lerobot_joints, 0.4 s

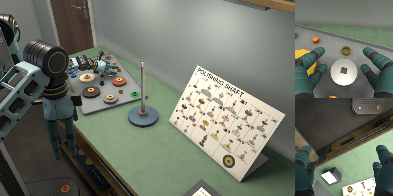R joints 49 82 -22 127 -77 115 135, 339 -332 353, 0 0 -100, 0 100 0, 112, tips 19 -66 131, 19 66 131, -19 66 131, -19 -66 131. L joints -9 15 20 93 -9 -33 120, 501 524 48, 72 49 -50, 56 -83 0, 68, tips 19 42 131, 19 -42 131, -19 -41 132, -19 42 131. Torso joints 743. Base. Camera 453 -816 812, 16 78 -60, 98 -20 0
{"right_j1.pos": 49.0, "right_j2.pos": 81.5, "right_j3.pos": -21.7, "right_j4.pos": 127.3, "right_j5.pos": -77.1, "right_j6.pos": 115.2, "right_j7.pos": 135.2, "right_grip.pos": 100, "right_thumb_x.pos": 18.6, "right_thumb_y.pos": -65.9, "right_thumb_z.pos": 131.2, "right_index_x.pos": 18.6, "right_index_y.pos": 65.7, "right_index_z.pos": 131.2, "right_middle_x.pos": -18.6, "right_middle_y.pos": 65.7, "right_middle_z.pos": 131.2, "right_ring_x.pos": -18.6, "right_ring_y.pos": -65.7, "right_ring_z.pos": 131.2, "left_j1.pos": -8.9, "left_j2.pos": 14.7, "left_j3.pos": 19.7, "left_j4.pos": 93.1, "left_j5.pos": -9.1, "left_j6.pos": -33.0, "left_j7.pos": 120.4, "left_grip.pos": 61, "left_thumb_x.pos": 18.6, "left_thumb_y.pos": 41.9, "left_thumb_z.pos": 131.3, "left_index_x.pos": 18.6, "left_index_y.pos": -42.0, "left_index_z.pos": 131.3, "left_middle_x.pos": -18.6, "left_middle_y.pos": -41.2, "left_middle_z.pos": 131.6, "left_ring_x.pos": -18.6, "left_ring_y.pos": 41.6, "left_ring_z.pos": 131.1, "t1.pos": 743.5, "forward.pos": 0.0, "left.pos": 0.0, "turn_left.pos": 0.0}

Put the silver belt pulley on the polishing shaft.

{"right_j1.pos": 49.0, "right_j2.pos": 81.6, "right_j3.pos": -21.6, "right_j4.pos": 127.3, "right_j5.pos": -77.0, "right_j6.pos": 115.2, "right_j7.pos": 135.2, "right_grip.pos": 100, "right_thumb_x.pos": 18.6, "right_thumb_y.pos": -65.8, "right_thumb_z.pos": 131.2, "right_index_x.pos": 18.6, "right_index_y.pos": 65.7, "right_index_z.pos": 131.2, "right_middle_x.pos": -18.6, "right_middle_y.pos": 65.7, "right_middle_z.pos": 131.2, "right_ring_x.pos": -18.6, "right_ring_y.pos": -65.7, "right_ring_z.pos": 131.2, "left_j1.pos": -8.1, "left_j2.pos": 13.5, "left_j3.pos": 19.8, "left_j4.pos": 90.0, "left_j5.pos": -10.6, "left_j6.pos": -30.2, "left_j7.pos": 120.6, "left_grip.pos": 61, "left_thumb_x.pos": 18.6, "left_thumb_y.pos": 41.6, "left_thumb_z.pos": 131.3, "left_index_x.pos": 18.6, "left_index_y.pos": -42.5, "left_index_z.pos": 131.2, "left_middle_x.pos": -18.6, "left_middle_y.pos": -41.4, "left_middle_z.pos": 131.6, "left_ring_x.pos": -18.6, "left_ring_y.pos": 41.5, "left_ring_z.pos": 131.7, "t1.pos": 743.5, "forward.pos": -0.1, "left.pos": 0.1, "turn_left.pos": 0.0}
